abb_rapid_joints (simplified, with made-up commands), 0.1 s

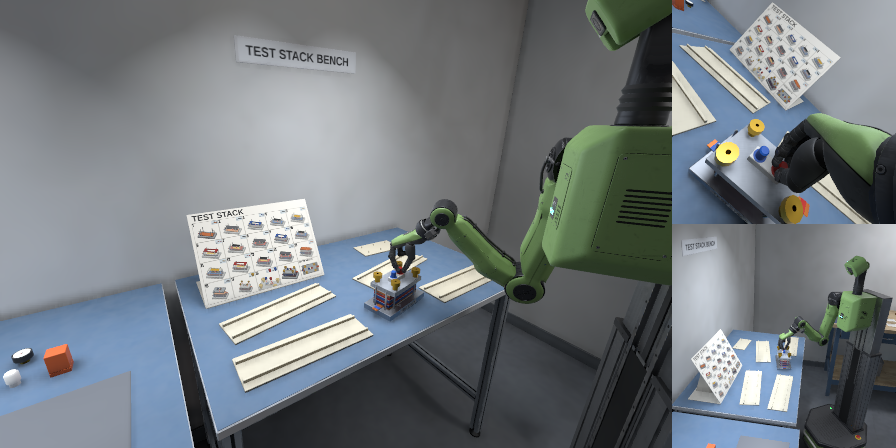R joints 2 9 131 -97 15, 444 -206 119, 1 0 -100, 98 -22 1, 2, tips 14 37 123, 26 50 123, 7 58 126, -10 43 56. Torso joints 750. Base. Camera 272 662 559, 39 -86 -32, -91 -42 1
MoveAbsJ [2.3,9.2,131.5,-97.4,15.4], v10, fine, tool0;
g_MoveTo 2.4;
Set_thumb [14.4,36.7,123.5];
Set_index [26.0,49.9,123.3];
Set_middle [7.4,58.1,126.0];
Set_ring [-9.9,43.0,56.5];
Set_torso [750.3];
Set_base [0.0,0.0,0.0];

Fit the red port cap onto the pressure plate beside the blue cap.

MoveAbsJ [1.8,9.2,129.8,-95.7,15.0], v80, fine, tool0;
g_MoveTo 0.0;
Set_thumb [19.6,73.3,103.9];
Set_index [19.2,36.9,116.6];
Set_middle [4.4,35.1,113.0];
Set_ring [-9.9,43.0,55.5];
